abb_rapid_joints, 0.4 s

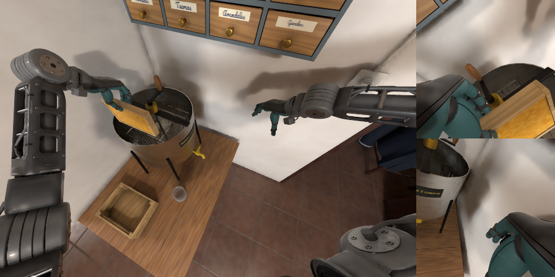R joints 16 120 -26 130 82 -35 43, 436 -407 1025, 0 0 -100, 100 0 0, 96, tips 15 -12 123, 21 106 124, 4 106 125, -13 107 122. L joints 78 6 -33 47 57 -84 -29, 722 70 1096, 1 0 -100, -59 81 0, 22, tips 16 -29 124, 22 -66 125, 4 -66 125, -12 -65 122. Torso joints 325. Camera 221 -33 1475, 48 -25 -84, -47 -88 0
T_ROB_R: MoveAbsJ [16.0,120.0,-25.7,130.4,82.0,-35.4,43.1], vmax, fine, tool0;
T_ROB_R: g_MoveTo 96.0;
T_ROB_R: Set_thumb [14.9,-12.0,123.1];
T_ROB_R: Set_index [21.1,105.6,124.2];
T_ROB_R: Set_middle [3.9,106.2,125.3];
T_ROB_R: Set_ring [-12.5,106.7,121.6];
T_ROB_L: MoveAbsJ [77.9,5.9,-33.2,47.0,57.1,-84.3,-29.1], vmax, fine, tool0;
T_ROB_L: g_MoveTo 22.2;
T_ROB_L: Set_thumb [16.1,-28.6,124.2];
T_ROB_L: Set_index [21.6,-65.8,125.4];
T_ROB_L: Set_middle [4.2,-65.8,125.1];
T_ROB_L: Set_ring [-12.1,-65.3,121.8];
Set_torso [324.7];

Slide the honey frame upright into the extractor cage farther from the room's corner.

T_ROB_R: MoveAbsJ [15.9,119.8,-25.6,130.2,82.0,-35.4,43.1], vmax, fine, tool0;
T_ROB_L: MoveAbsJ [72.0,6.3,-33.3,48.4,56.2,-79.7,-30.7], vmax, fine, tool0;
T_ROB_L: g_MoveTo 7.3;
T_ROB_L: Set_thumb [16.0,-57.8,113.1];
T_ROB_L: Set_index [20.1,-48.5,119.0];
T_ROB_L: Set_middle [3.9,-57.3,122.0];
T_ROB_L: Set_ring [-11.7,-60.2,120.3];
